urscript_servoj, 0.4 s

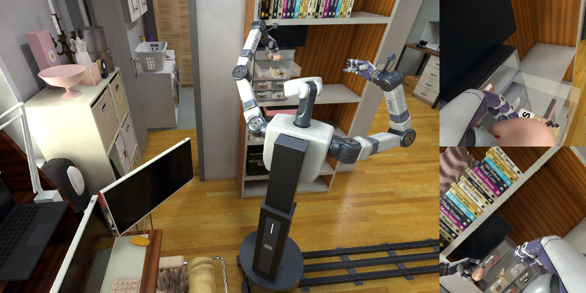R joints 86 41 -11 122 84 -77 112, 377 -111 746, 4 100 -8, 99 -3 12, 96, tips 15 -12 123, 21 106 124, 4 106 125, -13 107 122, -28 104 102. L joints 132 39 -84 41 104 -98 16, 593 344 689, -4 -36 -93, -100 5 2, 59, tips 15 -10 124, 24 -82 125, 6 -85 125, -10 -42 56, -22 -42 51. Torso joints 731. Base. Camera -1012 -152 1118, 71 40 -58, 49 -87 0
servoj([1.5081, 0.7106, -0.1943, 2.1333, 1.4688, -1.3511, 1.9476]) # right
rq_move(0) # right
set_thumb([0.015, -0.012, 0.123]) # right
set_index([0.021, 0.106, 0.124]) # right
set_middle([0.004, 0.106, 0.125]) # right
set_ring([-0.013, 0.107, 0.122]) # right
set_little([-0.028, 0.104, 0.102]) # right
servoj([2.3032, 0.6835, -1.4583, 0.7206, 1.8147, -1.7131, 0.2744]) # left
rq_move(99) # left
set_thumb([0.015, -0.010, 0.124]) # left
set_index([0.024, -0.082, 0.125]) # left
set_middle([0.006, -0.085, 0.125]) # left
set_ring([-0.010, -0.042, 0.056]) # left
set_little([-0.022, -0.042, 0.051]) # left
set_torso([0.731])
set_base([0.000, 0.000, 0.0000])

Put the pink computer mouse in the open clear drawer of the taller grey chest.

servoj([1.5045, 0.7125, -0.1912, 2.1325, 1.4710, -1.3502, 1.9446]) # right
servoj([2.2723, 0.5532, -1.4518, 0.6162, 1.7871, -1.6708, 0.2899]) # left
rq_move(138) # left
set_thumb([0.016, -0.032, 0.121]) # left
set_index([0.023, -0.070, 0.124]) # left
set_middle([0.006, -0.073, 0.123]) # left
set_little([-0.021, -0.042, 0.051]) # left
set_base([0.000, 0.000, 0.0005])
